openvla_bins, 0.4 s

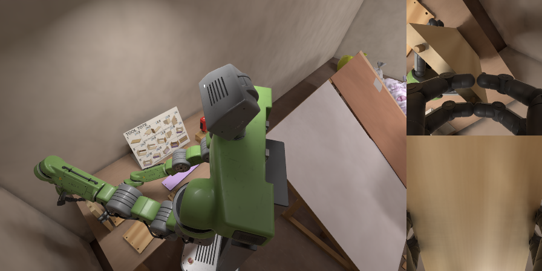R -549 370 959, -69 50 -53, 72 52 -45, 126, tips 18 -76 144, 18 76 144, -18 75 145, -18 -76 144. L -574 288 895, -4 66 75, -99 5 -10, 1, tips 18 10 129, 18 -7 129, -18 -7 126, -18 7 126. Base. Camera 1158, 3 -68 -74

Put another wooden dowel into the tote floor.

128 119 117 136 123 133 245 128 128 128 128 128 128 128 128 128 128 128 128 113 89 108 127 123 130 32 128 128 128 128 128 128 128 127 128 128 129 128 128 128 128
